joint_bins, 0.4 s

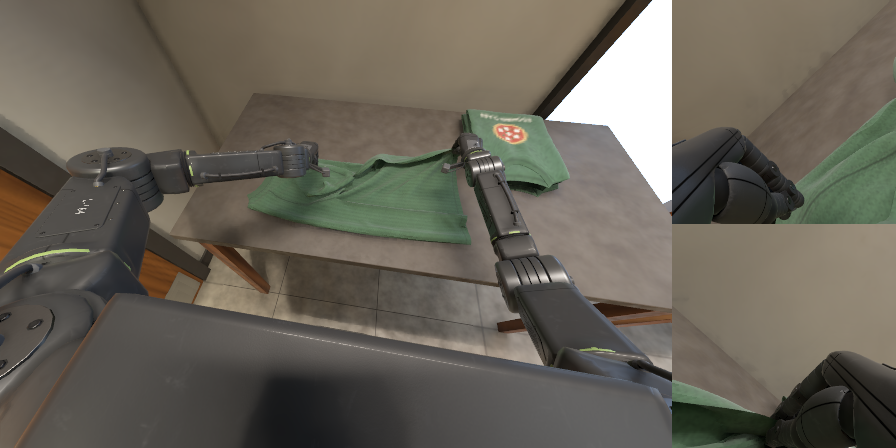R joints 40 22 -25 57 11 -19 22, 752 -280 73, 57 0 -82, 82 0 57, 0, tips 11 35 105, 15 44 106, 3 42 107, -11 38 102, -23 40 92. L joints 70 42 -93 98 19 -56 82, 613 158 76, 26 0 -97, -97 1 -26, 0, tips 12 -43 103, 18 -41 105, 3 -40 104, -11 -42 103, -24 -44 92. Torso joints 751. Base. Camera 121 11 585, 50 8 -86, 16 -99 0

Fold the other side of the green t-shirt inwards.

128 128 128 128 128 128 128 0 128 128 128 128 128 128 128 128 128 128 128 128 128 128 128 130 122 127 129 147 118 120 144 128 152 129 129 103 129 127 104 129 128 104 127 128 106 128 128 128 128 128
